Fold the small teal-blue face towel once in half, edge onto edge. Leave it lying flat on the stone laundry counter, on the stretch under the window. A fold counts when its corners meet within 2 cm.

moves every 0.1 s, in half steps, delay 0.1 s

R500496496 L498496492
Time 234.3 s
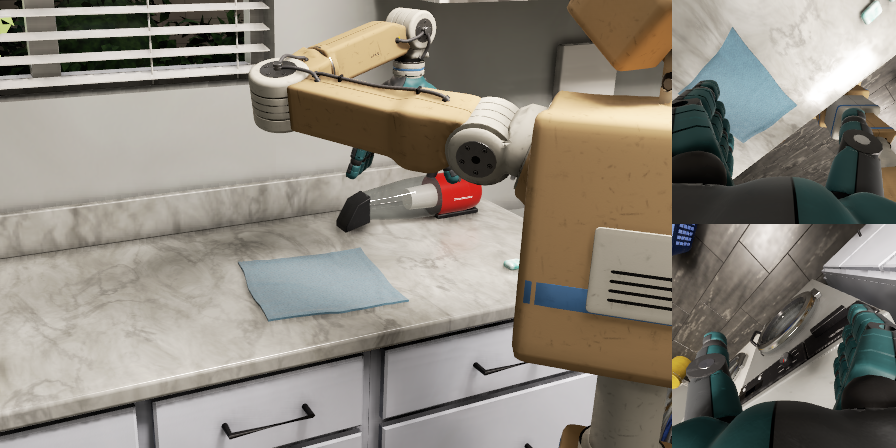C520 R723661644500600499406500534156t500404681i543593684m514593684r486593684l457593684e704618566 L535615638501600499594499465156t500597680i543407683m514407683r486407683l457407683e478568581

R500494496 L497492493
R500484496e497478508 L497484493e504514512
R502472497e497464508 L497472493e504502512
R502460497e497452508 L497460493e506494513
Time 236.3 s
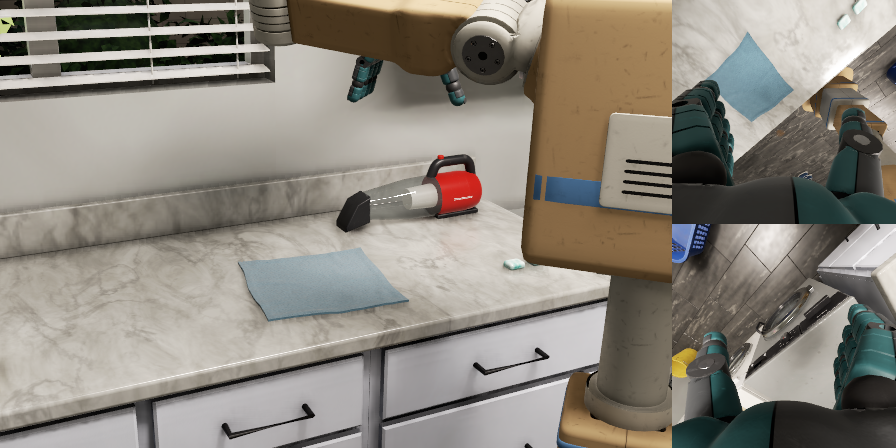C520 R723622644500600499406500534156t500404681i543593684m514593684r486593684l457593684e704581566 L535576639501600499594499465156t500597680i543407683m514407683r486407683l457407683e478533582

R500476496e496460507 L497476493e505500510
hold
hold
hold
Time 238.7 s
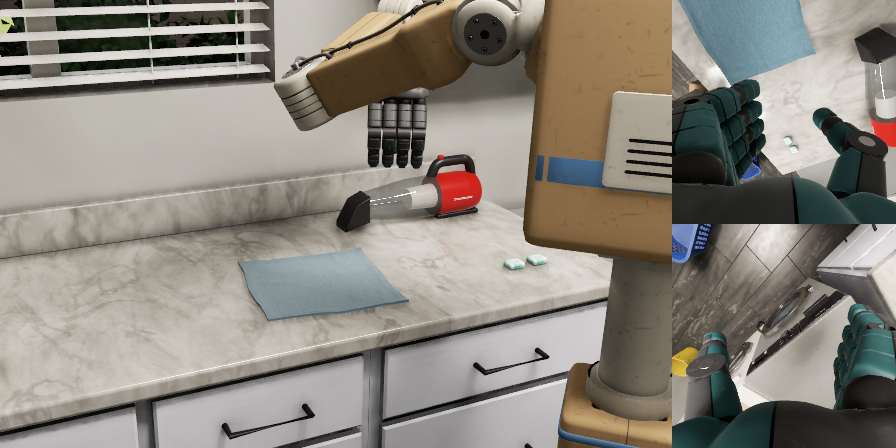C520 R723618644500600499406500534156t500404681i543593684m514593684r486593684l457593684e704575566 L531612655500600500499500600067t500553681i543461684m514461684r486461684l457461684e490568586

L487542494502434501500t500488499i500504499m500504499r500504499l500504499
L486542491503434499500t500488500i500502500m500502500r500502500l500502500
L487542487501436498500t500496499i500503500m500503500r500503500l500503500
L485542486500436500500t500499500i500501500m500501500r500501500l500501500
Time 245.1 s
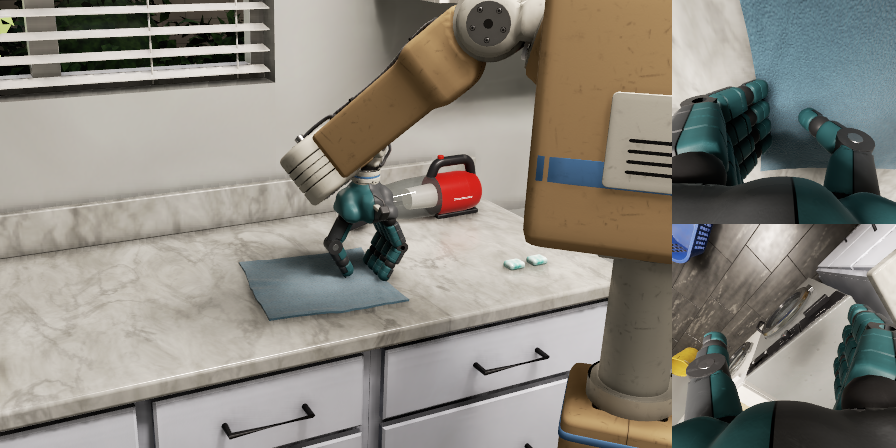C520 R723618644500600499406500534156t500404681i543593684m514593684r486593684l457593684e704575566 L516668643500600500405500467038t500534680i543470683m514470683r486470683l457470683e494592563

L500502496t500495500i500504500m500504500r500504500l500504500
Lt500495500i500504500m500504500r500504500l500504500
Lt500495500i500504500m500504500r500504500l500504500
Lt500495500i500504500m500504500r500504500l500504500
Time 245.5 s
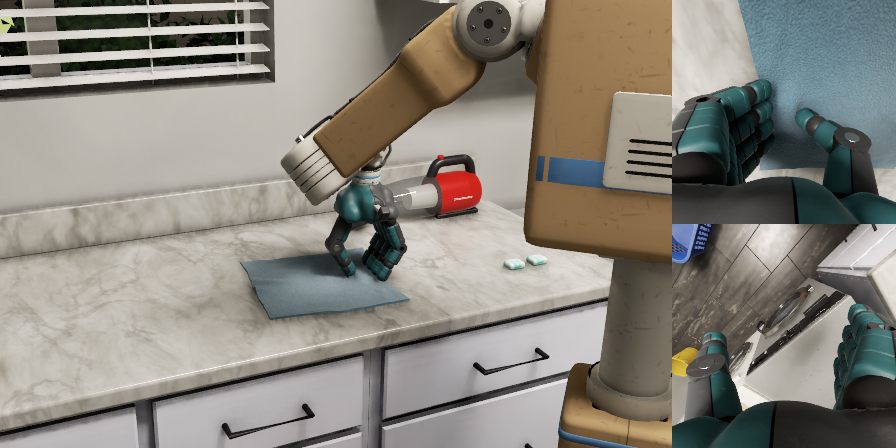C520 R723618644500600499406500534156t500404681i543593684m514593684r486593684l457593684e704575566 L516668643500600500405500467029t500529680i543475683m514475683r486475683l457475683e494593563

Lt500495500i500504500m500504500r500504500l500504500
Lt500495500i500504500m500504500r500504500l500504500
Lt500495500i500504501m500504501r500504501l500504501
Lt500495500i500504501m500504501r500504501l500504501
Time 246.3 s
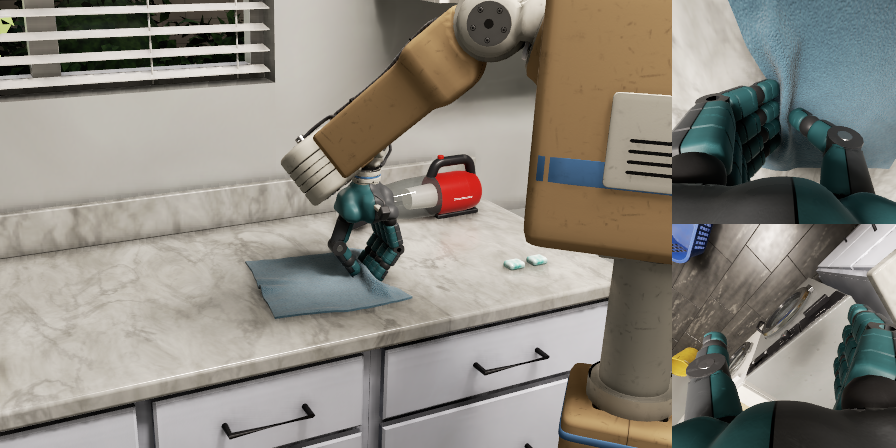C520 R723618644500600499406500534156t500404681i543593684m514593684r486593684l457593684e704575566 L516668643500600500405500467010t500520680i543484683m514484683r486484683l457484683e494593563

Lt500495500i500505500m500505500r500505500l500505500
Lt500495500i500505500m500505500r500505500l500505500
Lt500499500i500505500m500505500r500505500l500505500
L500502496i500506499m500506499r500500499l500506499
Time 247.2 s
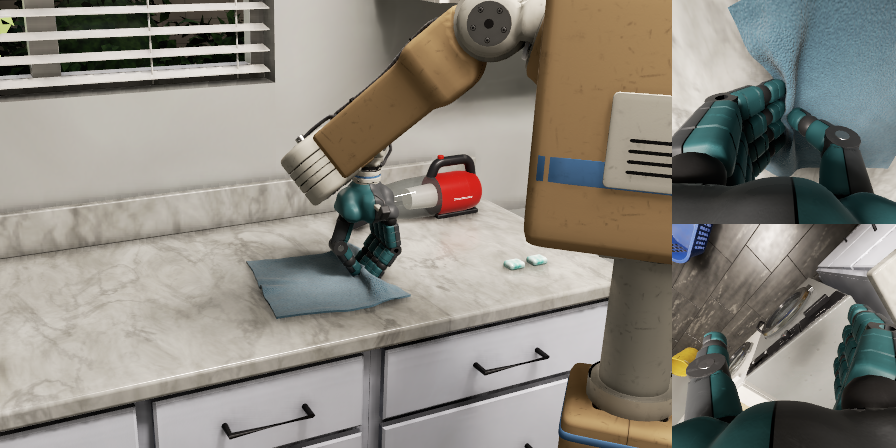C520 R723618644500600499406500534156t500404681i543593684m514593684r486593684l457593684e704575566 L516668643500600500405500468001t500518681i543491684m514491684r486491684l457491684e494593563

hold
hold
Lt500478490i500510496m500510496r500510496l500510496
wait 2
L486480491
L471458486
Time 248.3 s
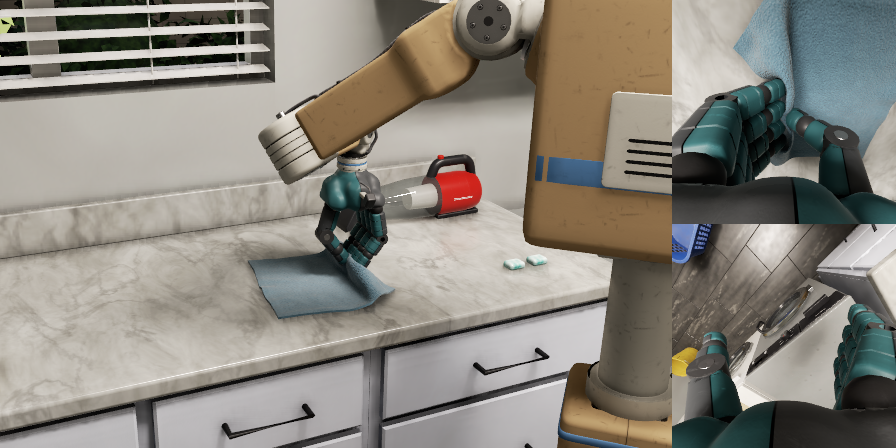C520 R723618644500600499406500534156t500404681i543593684m514593684r486593684l457593684e704575566 L507660640500600500405500467000t500515680i543491684m514491684r486491684l457492684e484582560

L441496477
L445504479
L455510481
L461514483
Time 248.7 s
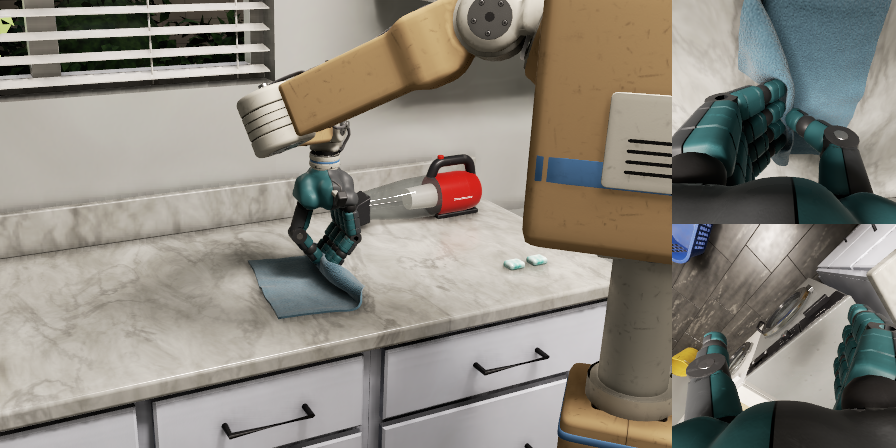C520 R723618644500600499406500534156t500404681i543593684m514593684r486593684l457593684e704575566 L494659636500600500405500467000t500515680i543491684m514491684r486491684l457492684e477572556

L466520486
L472522487
L486512491
hold
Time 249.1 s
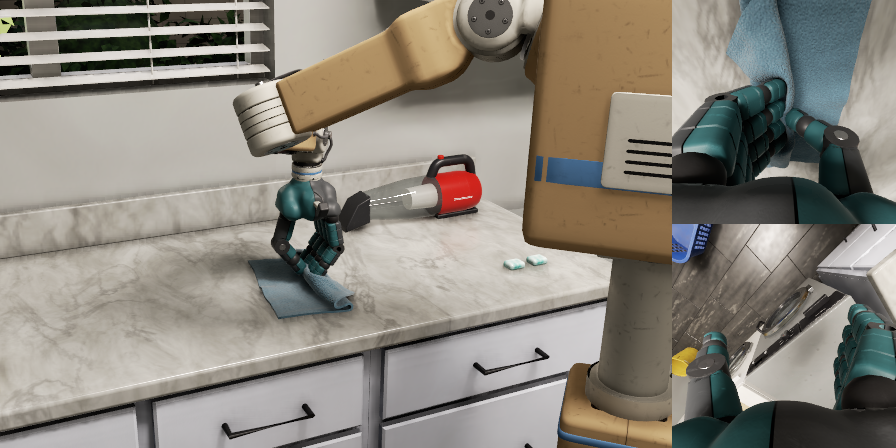C520 R723618644500600499406500534156t500404681i543593684m514593684r486593684l457593684e704575566 L486665633500600500406500467000t500515680i543491684m514491684r486491684l457492684e476572554

L502496497
hold
hold
hold
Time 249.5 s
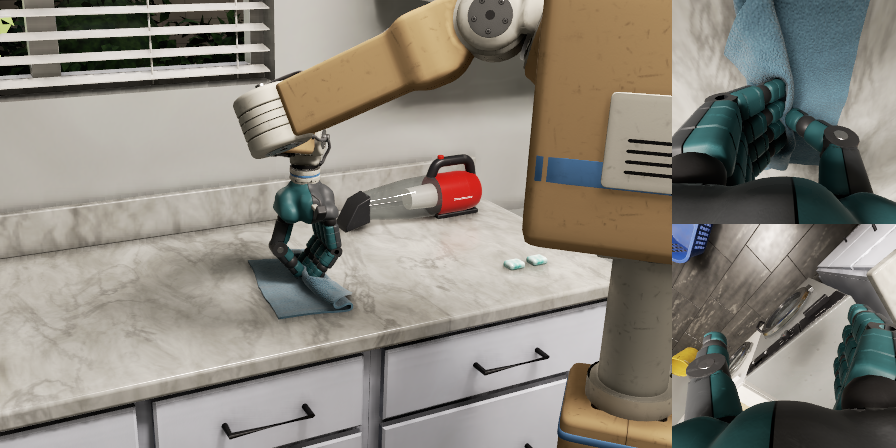C520 R723618644500600499406500534156t500404681i543593684m514593684r486593684l457593684e704575566 L486665633500600500406500467000t500515680i543491684m514491684r486491684l457492684e476572554

hold
L502492497498502506500t500480491i500509496m500509496r500509496l500508496
L504488498496502514500t500494496i500496499m500496499r500496499l500496499
L506486499495502518500t500516500i500478500m500478500r500478500l500478500
L504488498495500518500t500526501i500472500m500472500r500472500l500472500
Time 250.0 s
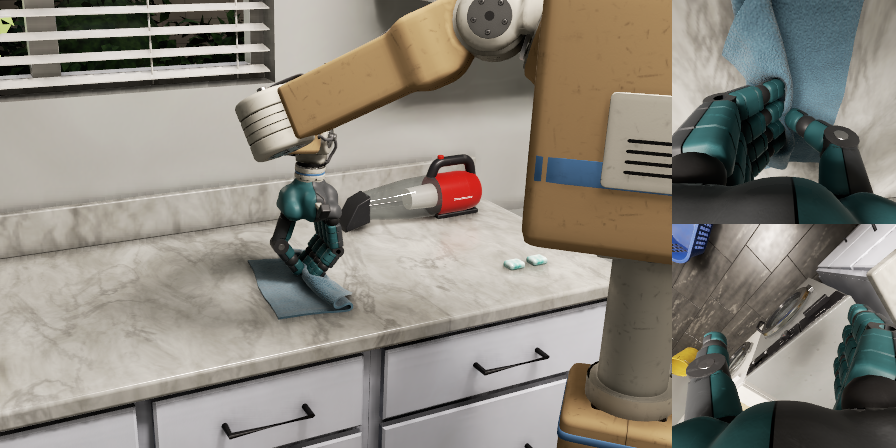C520 R723618644500600499406500534156t500404681i543593684m514593684r486593684l457593684e704575566 L486664633493600498405493468001t500514679i543488683m514488683r486488684l457488683e477574555

L504490498494500517500t500529502m500476500r500476500
L502492497495500516500i500485500m500485500r500485500l500485500
L498492496
L491496492
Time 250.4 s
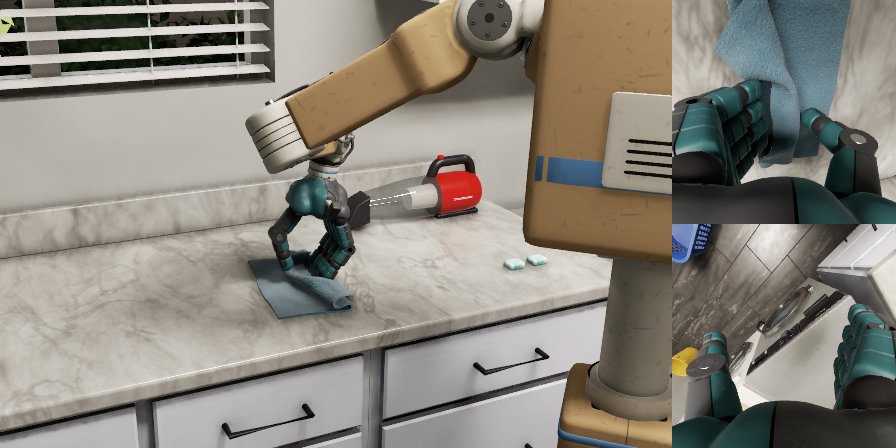C520 R723618644500600499406500534156t500404681i543593684m514593684r486593684l457593684e704575566 L486663633482598494407481469053t500540680i543461684m514461684r486461684l457461684e481579557

L476500490
L465502485
L457500482500500500500
L451496481
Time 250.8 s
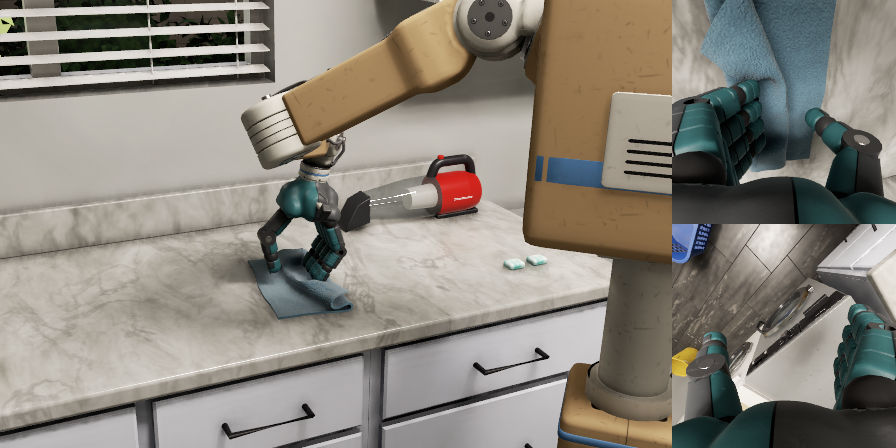C520 R723618644500600499406500534156t500404681i543593684m514593684r486593684l457593684e704575566 L480664631482598494407481469059t500544680i543459684m514459684r486459684l457459684e479577556

L449490480
L449486480
L451488481
L455492481
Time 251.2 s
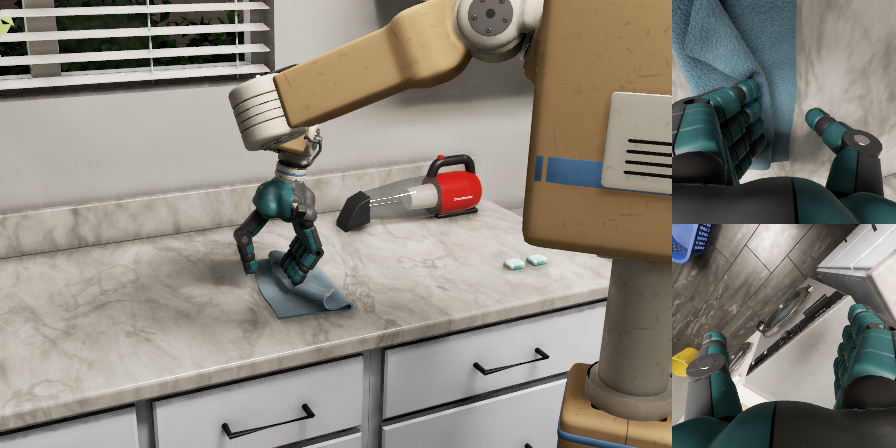C520 R723618644500600499406500534156t500404681i543593684m514593684r486593684l457593684e704575566 L469663627481598494407480469059t500544680i543459684m514459684r486459684l457459684e475569553

L457494482
L457496482
L457496482
L460492482
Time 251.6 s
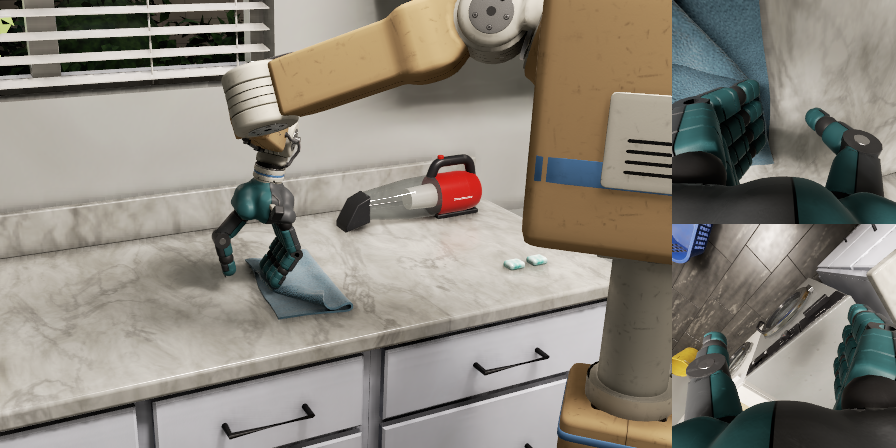C520 R723618644500600499406500534156t500404681i543593684m514593684r486593684l457593684e704575566 L459663624482598494407481469059t500544680i543459684m514459684r486459684l457459684e472564551

L472472487
L493454493
L527448498
L556454502
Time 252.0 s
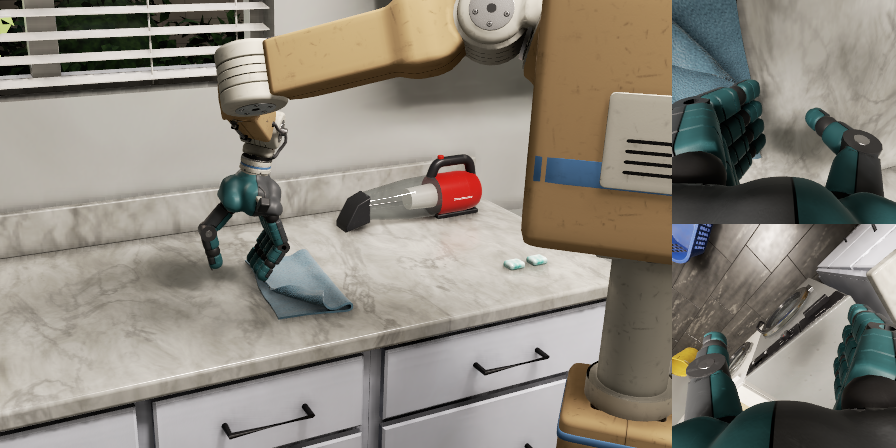C520 R723618644500600499406500534156t500404681i543593684m514593684r486593684l457593684e704575566 L455657622481598494407480469059t500544680i543459684m514459684r486459684l457459684e469556551

L566456504
L568458505
L571464504
L578470504
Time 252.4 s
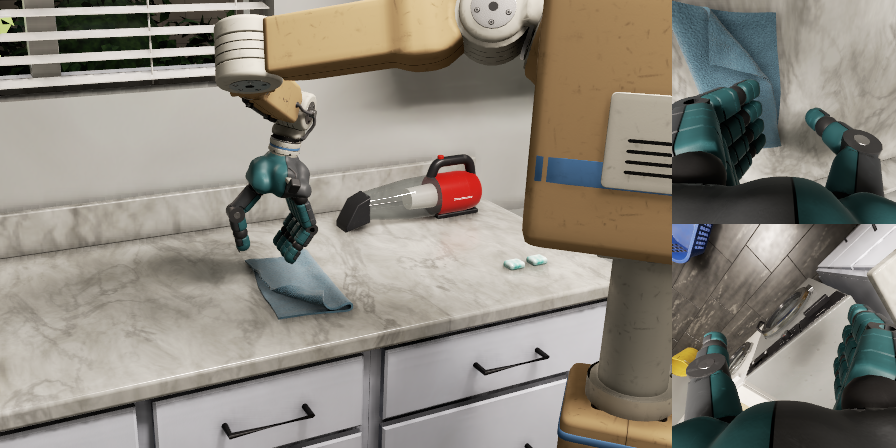C520 R723618644500600499406500534156t500404681i543593684m514593684r486593684l457593684e704575566 L469648624481598494407480469059t500544680i543459684m514459684r486459684l457459684e468548553

L581472506
L581474506
L582474505
L575474505
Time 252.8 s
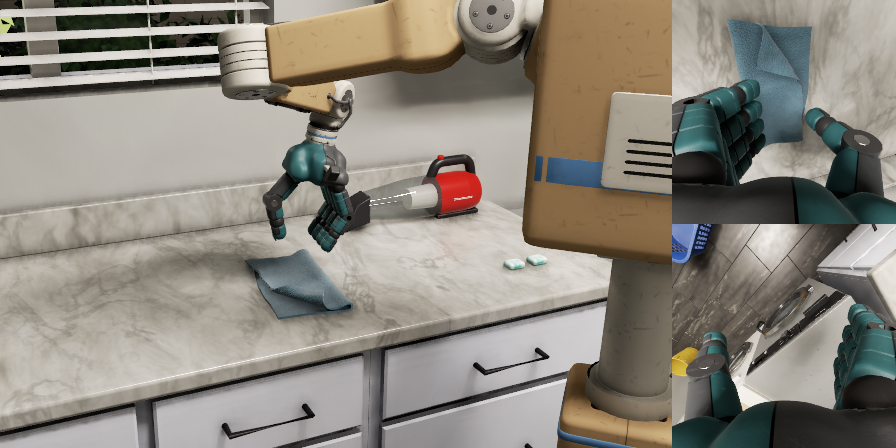C520 R723618644500600499406500534156t500404681i543593684m514593684r486593684l457593684e704575566 L487643626481598494407480469059t500544680i543459684m514459684r486459684l457459684e469551555

L546482503
L515492498
hold
hold
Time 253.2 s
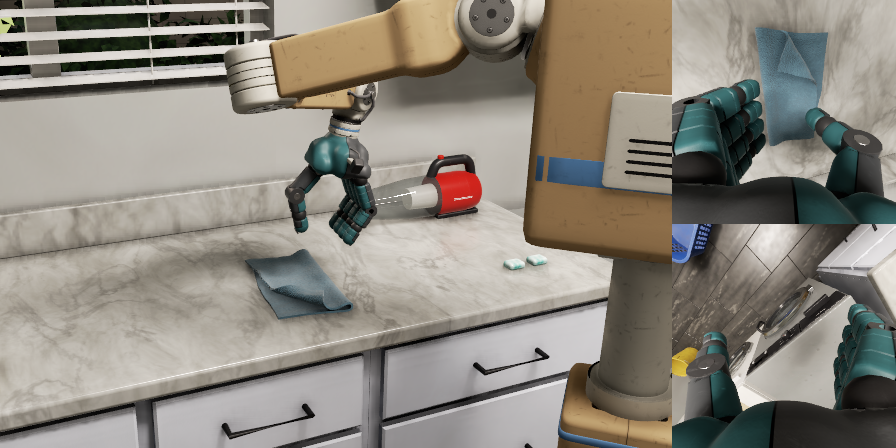C520 R723618644500600499406500534156t500404681i543593684m514593684r486593684l457593684e704575566 L496641627481598494407480469059t500544680i543459684m514459684r486459684l457459684e471557558

hold
hold
L497512486500484500500
L493528474502470501500
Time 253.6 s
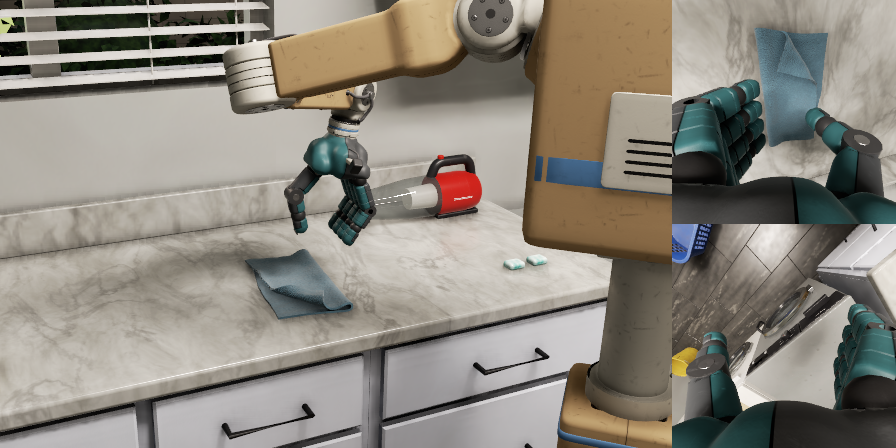C520 R723618644500600499406500534156t500404681i543593684m514593684r486593684l457593684e704575566 L495641627481598494407480468059t500544680i543459684m514459684r486459684l457459684e471557558

L491536469502464501500
L492534471500464500500
L493534470500464500500
L493532470500464500500
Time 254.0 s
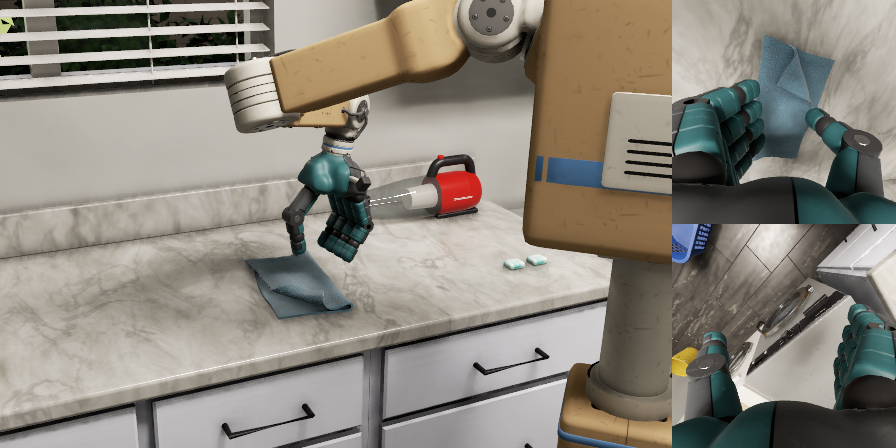C520 R723618644500600499406500534156t500404681i543593684m514593684r486593684l457593684e704575566 L493650621484598488420480444059t500544680i543459684m514459684r486459684l457459684e472563554

L492532471502466501500
L491534473502468501500
L494542480500480500500
L493544484
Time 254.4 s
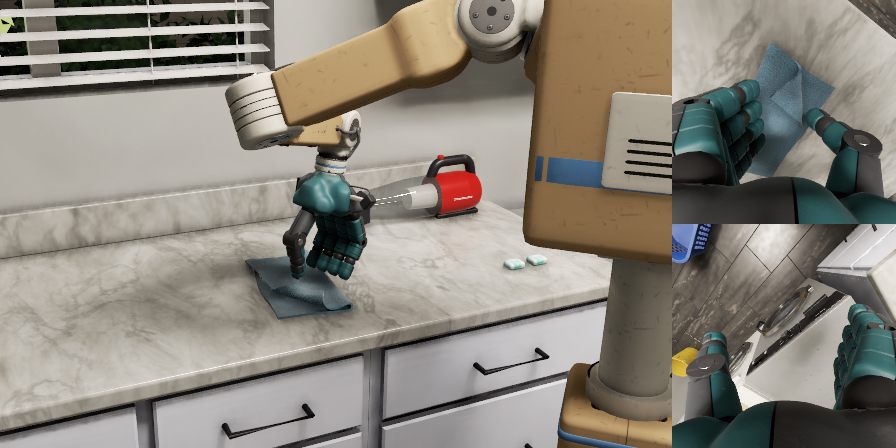C520 R723618644500600499406500534156t500404681i543593684m514593684r486593684l457593684e704575566 L491658615487598485437480425059t500544680i543459684m514459684r486459684l457459684e474568550

L479526473
L465506454
L459490448
L464486452
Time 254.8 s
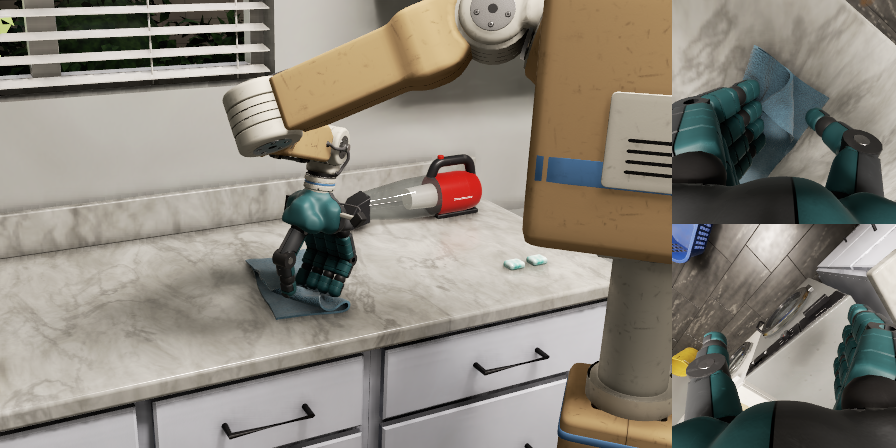C520 R723618644500600499406500534156t500404681i543593684m514593684r486593684l457593684e704575566 L486664608487598484437480425059t500544680i543459684m514459684r486459684l457459684e473569545

L465488454
L466494457
L466496457
L466494457
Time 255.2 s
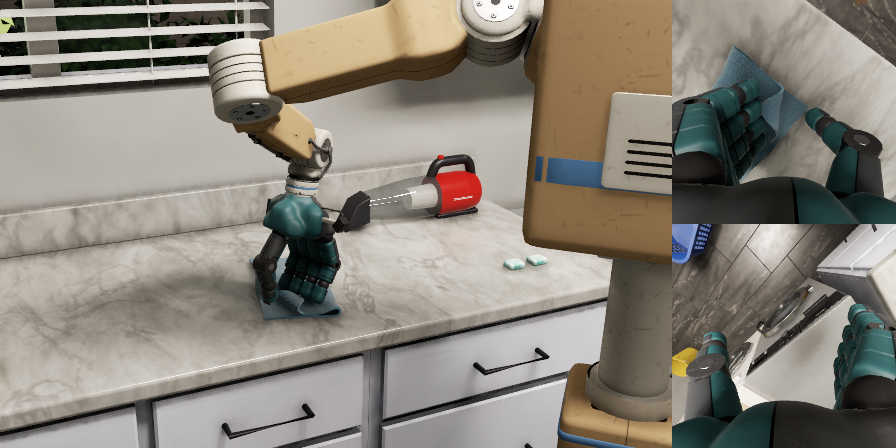C520 R723618644500600499406500534156t500404681i543593684m514593684r486593684l457593684e704575566 L478663599487598485437480425059t500544680i543459684m514459684r486459684l457459684e468556541

L465494454
L468492456
L479474470
L495454490
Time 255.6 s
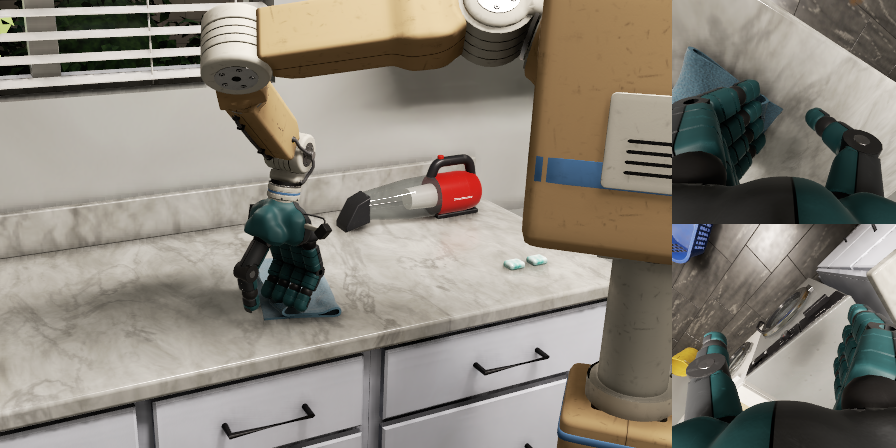C520 R723618644500600499406500534156t500404681i543593684m514593684r486593684l457593684e704575566 L471662590487598485437480425059t500544680i543459684m514459684r486459684l457459684e465544539

L517448522
L534452547
L541456559
L541458559500502500500
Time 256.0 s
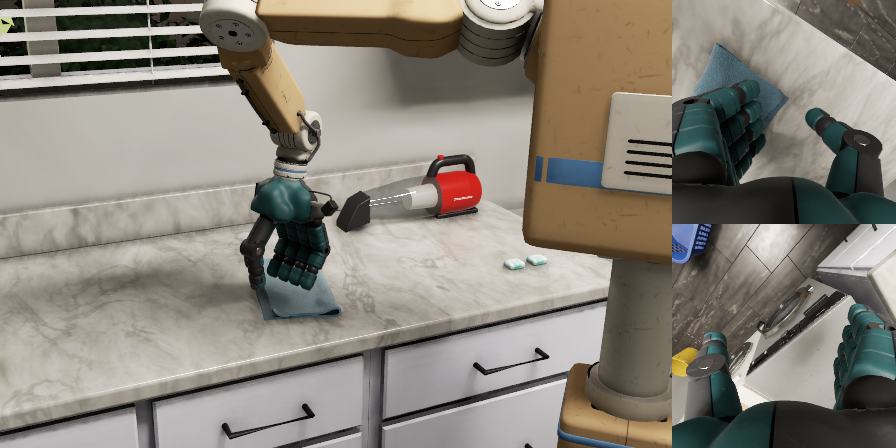C520 R723618644500600499406500534156t500404681i543593684m514593684r486593684l457593684e704574566 L475652597487598485437480425059t500544680i543459684m514459684r486459684l457459684e466530548

L539464555500514500500
L538472552500528500500
L538478552500536500500
L540480553500536500500
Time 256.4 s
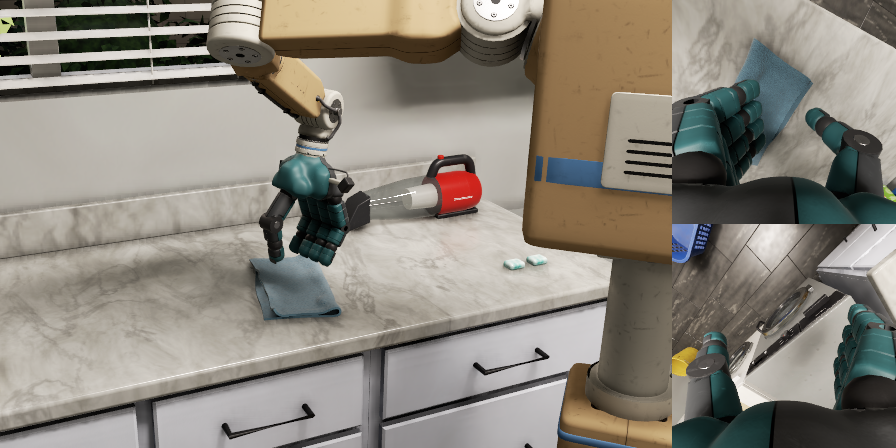C520 R723618644500600499406500534156t500404681i543593684m514593684r486593684l457593684e704575566 L483646610485598486427480435059t500544680i543459684m514459684r486459684l457459684e467537552

L540480553502536501500
L540480553502536501500
L539480551500536500500
L536480548500532500500
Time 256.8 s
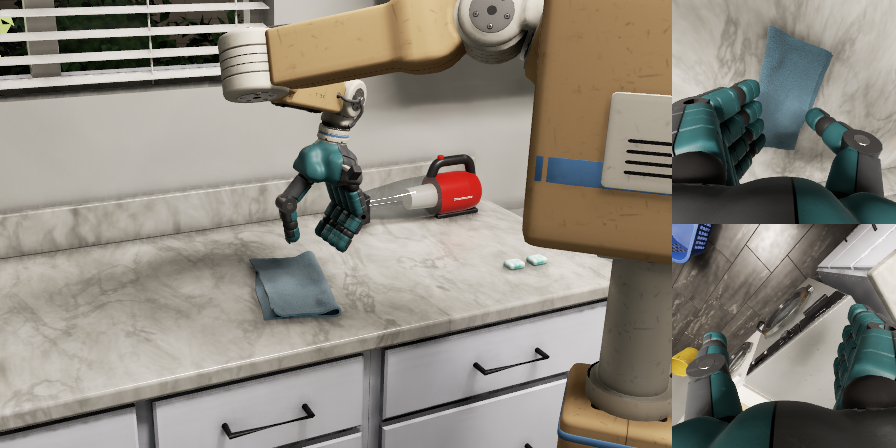C520 R723618644500600499406500534156t500404681i543593684m514593684r486593684l457593684e704575566 L492642623482598491412480458059t500544680i543459684m514459684r486459684l457459684e469552555

L522486528502518501500
L508494505502506501500
hold
hold
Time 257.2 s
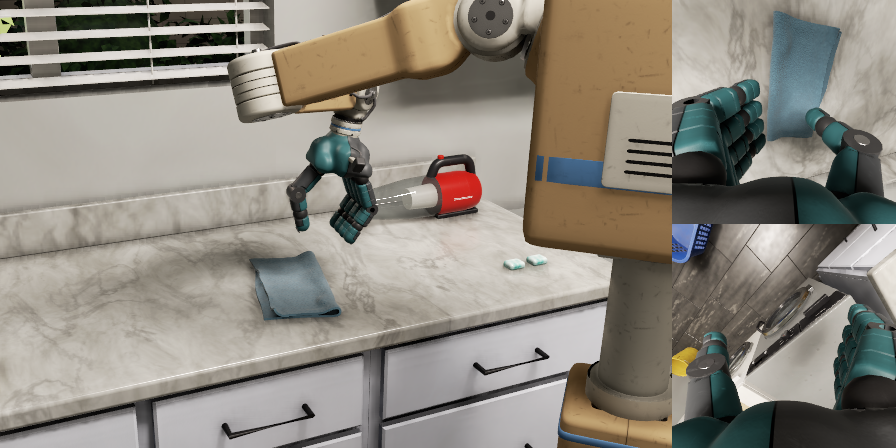C520 R723618644500600499406500534156t500404681i543593684m514593684r486593684l457593684e704575566 L496641629481598493407480469059t500544680i543459684m514459684r486459684l457459684e473561559

hold
hold
L522476502t500505500i500495500m500495500r500495500l500495500
L543456506t500511500i500489500m500489500r500489500l500489500
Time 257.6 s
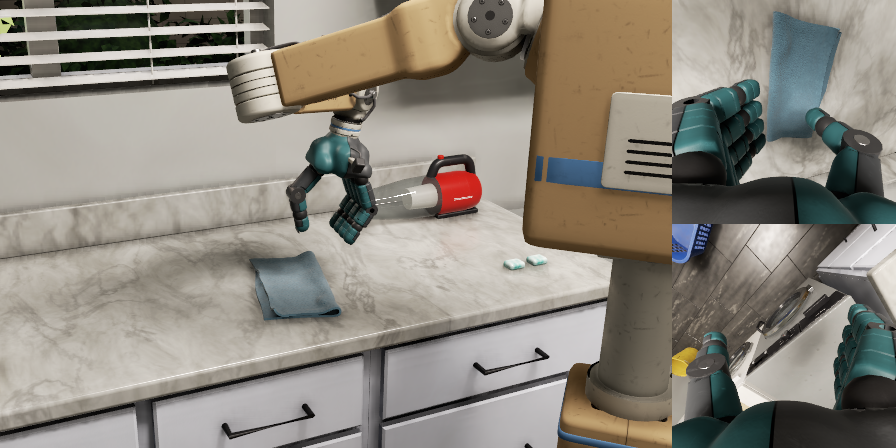C520 R723618644500600499406500534156t500404681i543593684m514593684r486593684l457593684e704575566 L496640629481598494407480468060t500544680i543459684m514459684r486459684l457459684e473561559

L554448508t500516500i500484500m500484500r500484500l500484500
L553450505t500519500i500482500m500482500r500482500l500482500
L551450506501500498500t500520500i500482500m500482500r500482500l500482500
L546454505t500520500i500482500m500482500r500482500l500482500
